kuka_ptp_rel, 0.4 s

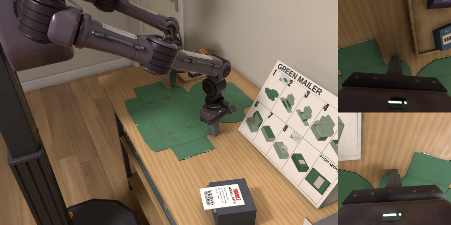R joints 62 13 -95 36 -62 -10 2, 563 -187 13, 0 -5 -100, -94 -34 2, 0. L joints 61 17 -92 39 -63 -12 1, 557 212 13, -1 6 -100, 94 -33 -2, 0. Torso joints 928. Base. Camera 67 -1075 860, 27 76 -59, 92 -38 -6

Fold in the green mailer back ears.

R: PTP_REL {A1 0.93, A2 2.95, A3 0.92, A4 5.45, A5 -1.50, A6 -1.59, A7 1.97}
L: PTP_REL {A1 0.69, A2 2.94, A3 0.87, A4 5.50, A5 -1.45, A6 -1.58, A7 2.09}
L: GRIP(0.3)
